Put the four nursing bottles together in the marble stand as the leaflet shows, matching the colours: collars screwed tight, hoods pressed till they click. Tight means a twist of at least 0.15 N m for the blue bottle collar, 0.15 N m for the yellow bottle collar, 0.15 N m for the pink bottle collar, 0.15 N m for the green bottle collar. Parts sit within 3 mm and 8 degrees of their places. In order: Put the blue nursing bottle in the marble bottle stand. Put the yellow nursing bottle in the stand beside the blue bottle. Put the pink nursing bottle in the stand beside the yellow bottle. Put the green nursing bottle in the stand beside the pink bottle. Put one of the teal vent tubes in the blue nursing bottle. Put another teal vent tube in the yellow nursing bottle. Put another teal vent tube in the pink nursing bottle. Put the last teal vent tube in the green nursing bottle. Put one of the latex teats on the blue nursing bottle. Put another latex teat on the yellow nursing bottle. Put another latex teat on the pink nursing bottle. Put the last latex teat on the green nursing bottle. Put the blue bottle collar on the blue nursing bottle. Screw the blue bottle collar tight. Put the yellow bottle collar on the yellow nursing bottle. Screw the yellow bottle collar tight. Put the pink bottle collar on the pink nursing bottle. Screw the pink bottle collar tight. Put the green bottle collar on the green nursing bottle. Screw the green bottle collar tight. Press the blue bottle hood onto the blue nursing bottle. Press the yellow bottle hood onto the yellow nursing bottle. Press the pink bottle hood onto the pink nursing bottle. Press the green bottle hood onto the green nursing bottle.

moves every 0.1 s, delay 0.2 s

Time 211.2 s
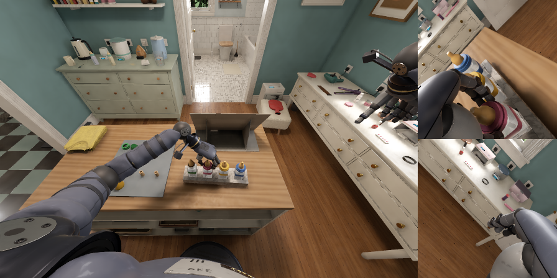C548 R642575343500600500597500523096t515488623i521606624m504606625r487607622l472604602e633541259 L502646340502600500403502524041t515482624i524427625m507427625r490458556l478458551e417606301

L500500500500501500500t500502500i500497500m500497500
L499500500500492500500t500503500i500496500m500496500
L500500500500473500500t500506500i500493500m500493500r500501502l500501502
L500500500500459500500t500504500r499501504l500501503
L500500499500454500500t500502500r500503505l501502506e489515474
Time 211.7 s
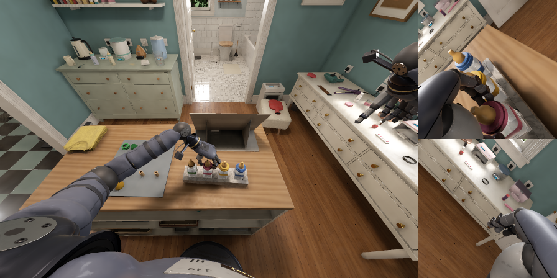C548 R642576343500600499597500524096t515488623i521606624m504606625r487607622l472604602e633541259 L502646340501600500401501515048t515486624i524423625m507423625r491458556l478458551e416606301

L500500499500452500500i500499500r500501506l500501503
L501500499501452500500l501503504
L501499500501453500500r500499503l501501503
L501500500501452500500r500500502l501501503
L500500501500452500500r500500502
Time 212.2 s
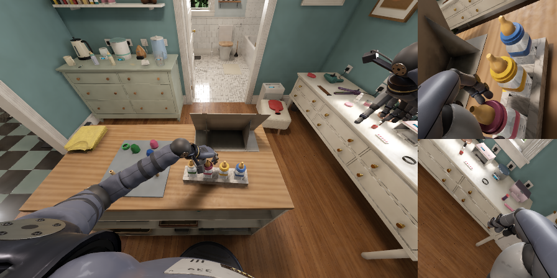C548 R642576343500600500597500524096t515488623i521606624m504606625r487607622l472604602e634541259 L502647340501600501424501435056t515489624i524418625m507418625r491460563l479461557e413614289

L500500500500452500500l500500501
L500500500500452501500
L500500499500452501500
L500500499500461501500
L501500499500480502500
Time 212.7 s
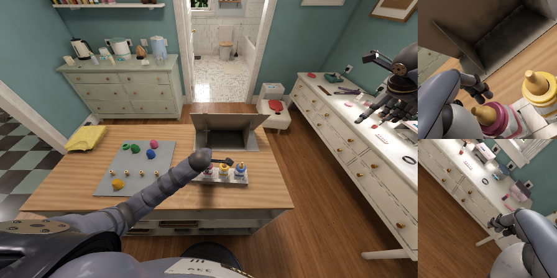C548 R642576343500600500597500523096t515488623i521606624m504606625r487607622l472604602e633541259 L502646341501600501502501400055t515489624i524418625m507418625r491460565l479461559e433627279

hold
hold
hold
hold
Lt500496500i500503500m500503500
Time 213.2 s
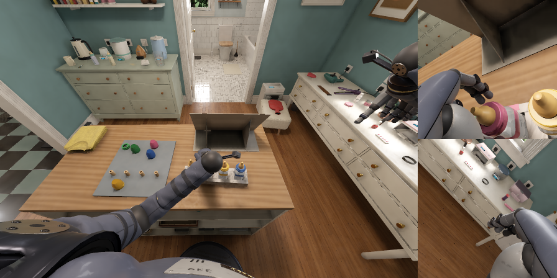C548 R642576343500600500597500524096t515488623i521606624m504606625r487607622l472604602e634541259 L502646341499600502528502404055t515489624i524418625m507418625r491460566l479461559e445630277

Lt500495500i500505500m500505500
Lt500495500i500505500
Lt500496500i500505500m500505500
Lt500496500i500505500m500505500
Lt500496500i500505500m500505500
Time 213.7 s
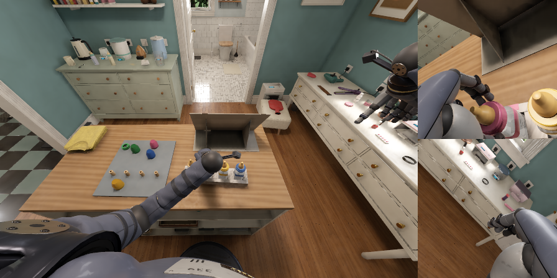C548 R642576343500600500597500524096t515488623i521606624m504606625r487607622l472604602e633541259 L502646341499600502528502404047t515484624i524423625m507423625r491460566l479461559e445630277

L500500500500502500500t499500500i500501500m499500500
L500501500500517500500t500493499i499502499m500502499
L499501500500535500500t501486498i499505499m500505499r499500497l500499498
L498500500500545500500t501481497i499508499m500508498l501500497e450488509
L499500500500547499500
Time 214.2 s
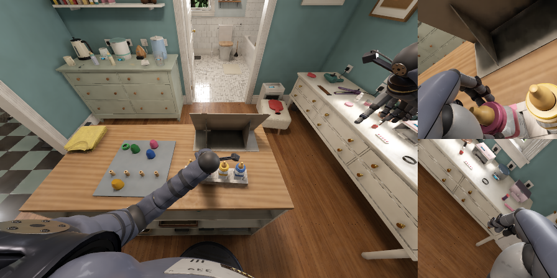C548 R642576343500600500597500524096t515488623i521606624m504606625r487607622l472604602e633541259 L502646341499600502511502401043t515483625i524426625m506425625r491460565l479461559e441629278

L499500500499548499500t500482496i499510498m500509497r500500497l501499498
L500500500499548500500l501500498
L500500500500547499500r500500497l500500498
L500500500500547499500m500509498r500499497l500500498
L499500500500547499500
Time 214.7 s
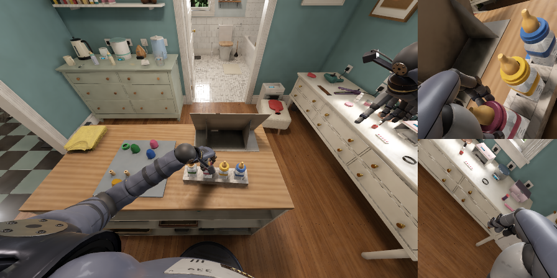C548 R642575343500600500597500524096t515488623i521606624m504606625r487607622l472604602e633541259 L502646340500600501431501427041t516482624i524426625m506426625r490460561l479461555e418620285

L499500501499547499500m500508498r500499497l500499498
L499500501499547500500
L499500501500545500500
L500500500500530499500r500499499l500499499
L500500500499513499500
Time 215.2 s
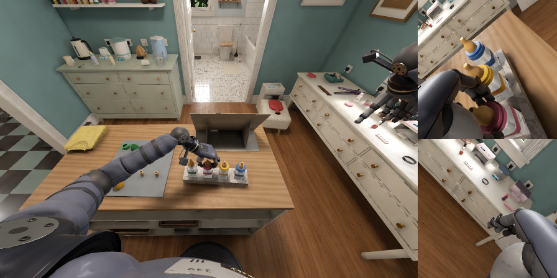C548 R642575343500600500597500524096t515488623i521606624m504606625r487607622l472604602e633541259 L502646340501600500400501505041t515482624i524426625m506426625r490459557l479460552e413607298

L499500500
Lr500499499l500499499
hold
hold
Lt500490498i500505499m500505499
L500500499500501501500t500499500i500501500m500501500
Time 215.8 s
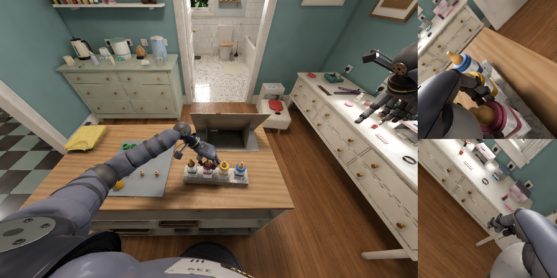C548 R642575343500600500597500523096t515488623i521606624m504606625r487607622l472604602e633541259 L502646340502600500403502524041t515482624i524426625m506426625r490458556l478458551e416605302

Lt500501500i500499500m500499500l500501501
L500500500500498500500t500502500i500497500m500497500r500500501
L500500500500481500500t500503500i500496500m500496500
L499500500500463500500t500505500i500494500m500493500r500501502l501500501e484510479
L499500500500455500500m500495500r500503503l500500501
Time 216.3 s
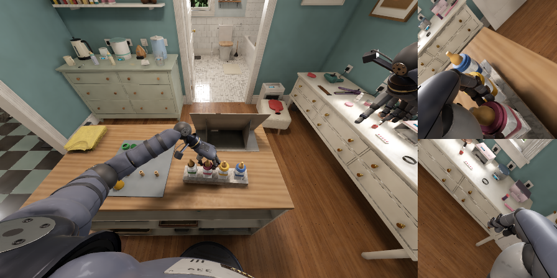C548 R642575343500600500597500523096t515488623i521606624m504606625r487607622l472604602e633541259 L502646340501600499403502523045t515484624i524425625m506425625r490458556l478459551e416605302

L500500499501453500500t500502500r500502506l501502505
L501499500501452500500m500499500l500501504
L501499500501452500500e515526476
L501500501501453500500r500500502l500500502
L501500500500453500500i500499500r500500502
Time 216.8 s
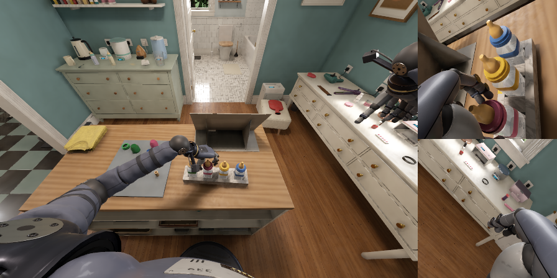C548 R642575343500600500597500524096t515488623i521606624m504606625r487607622l472604602e634541259 L502647340501600500415501448055t515488624i524419625m506419625r490460562l478461556e412612291

L500500500500452500500r500500502
L500500500500452501500r500500502l501500502
L500500500500452501500
L500500500500455501500
L500500499500472502500
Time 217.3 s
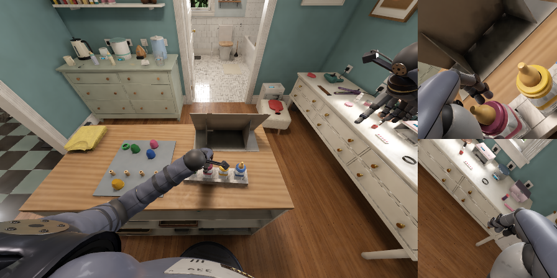C548 R642575343500600500597500523096t515488623i521606624m504606625r487607622l472604602e634541259 L502647341501600501486501401055t515488624i524418625m506418625r490460565l478461558e430626280

L501500499500490502500
hold
hold
hold
hold
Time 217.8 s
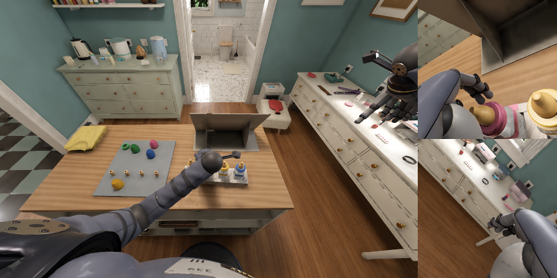C548 R642576343500600500597500524096t515488623i521606624m504606625r487607622l472604602e633541259 L502646341500600502528502404055t515488624i524418625m506418625r490460566l479460559e444629278

Lt500495500i500505500m500505500
hold
Lt500495500i500505500m500505500
L499500500t500496500i500505500m500505500
Lt500496500i500505500m500505500
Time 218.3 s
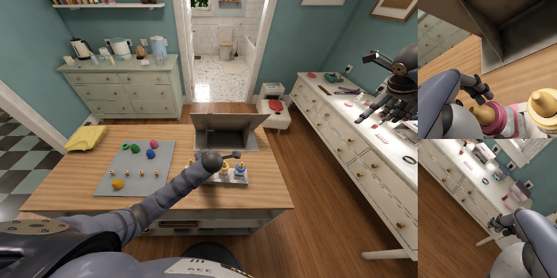C548 R642576343500600500597500524096t515488623i521606624m504606625r487607622l472604602e633541259 L502646341499600502528502404049t515485624i524422625m506422625r490460566l479460559e444629278

Lt500501500i500505500m500505500
L500500500500511500500t500497500i499501500m500501500e486498503
L500500500500531500500t500490499i499503500m500503499r500499498l500500499
L499500500500546500500t501482497i499505499m500505498r500500497l500500497
L499500499500550499500t501481497i499507499m500507498e446481512
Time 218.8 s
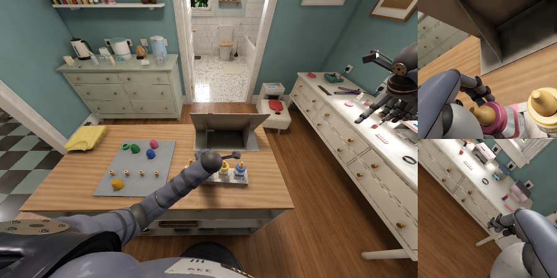C548 R642576343500600500597500523096t515488623i521606624m504606625r487607622l472604602e633541259 L502646341499600502522502403044t515485625i524426625m506426626r490460566l479460559e442629279

L499500500500551499500t500481496i499510498m500509497r500500497
L500500500499551500500r500500497l501499498
L500500500499551500500l501499498
L500500500499551499500m500509498r500500497l501499498
L499500500499551499500l500500498
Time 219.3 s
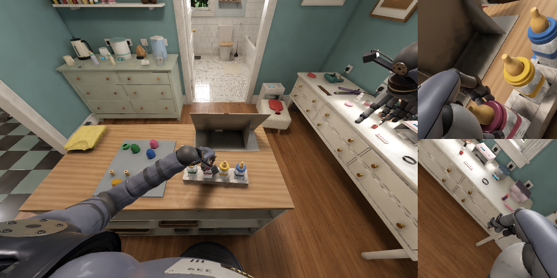C548 R642575343500600500597500524096t515488623i521606624m504606625r487607622l472604602e634541259 L502646340500600501438501422041t516482624i524426625m506426625r490460562l479460556e417618286

L499500500500551499500r500499497l500500498e501479525
L499500501500546499500
L500500500499538499500t498483497l500499498
L500500499499526499500t494483496r499499499
hold
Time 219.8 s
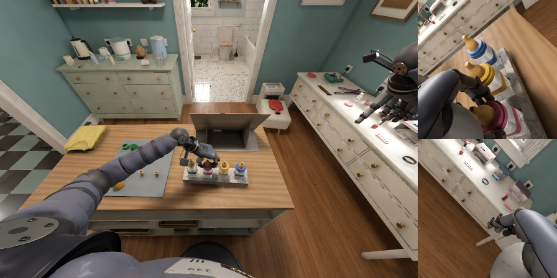C548 R642575343500600500597500524096t515488623i521606624m504606625r487607622l472604602e633541259 L502647340501600501400501501040t520481624i523426625m506427625r491459558l479459553e412605299

L500499500500503500500t490483496i500509498r499499499
hold
Lt488483496r500499499
Lt494492499i500504500m500504499
L500500500t501500500i499500500m500501500r500500501
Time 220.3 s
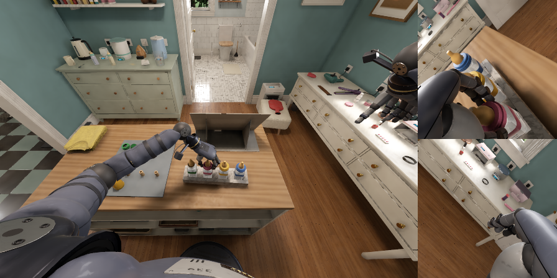C548 R642575343500600500597500523096t515488623i521606624m504606625r487607622l472604602e633541259 L502646340502600500403502523039t521481624i523427625m506427625r490458557l479459551e415604302

Lt501501500i499498500m500498500r500501501
L500500500t500502500i500497500m500497500
L500492500t499503500i500496500m500496500
L500480500t497508500i500493500m500492500r500500502l500501501
L498470500500499500500t495507500m501493500l501503503
